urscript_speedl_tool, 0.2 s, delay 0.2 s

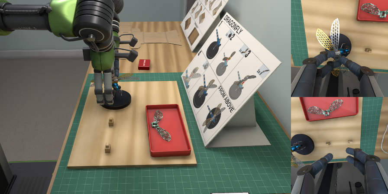R -104 385 605, 0 100 0, 3 0 -100, 32, tips 0 -25 145, 12 24 147, -12 24 147. L -110 427 789, 0 100 1, 1 1 -100, 1, tips 0 8 143, 12 -20 148, -12 -1 143. Base. Camera 544, 0 54 84, 100 0 0

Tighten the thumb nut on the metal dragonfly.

speedl(in_tool([0.000, 0.000, 0.000, 0.00, 0.00, 0.00]), a=5) # right
rq_move(189) # right
set_thumb([0.000, 0.000, 0.000]) # right
set_index([0.000, 0.000, 0.000]) # right
set_middle([0.000, 0.000, 0.000]) # right
speedl(in_tool([-0.001, -0.002, 0.000, 0.00, 0.01, 0.65]), a=5) # left
rq_move(255) # left
set_thumb([0.000, 0.000, 0.000]) # left
set_index([0.000, 0.023, -0.020]) # left
set_middle([0.000, 0.000, 0.000]) # left
set_base([0.000, 0.000, 0.00])
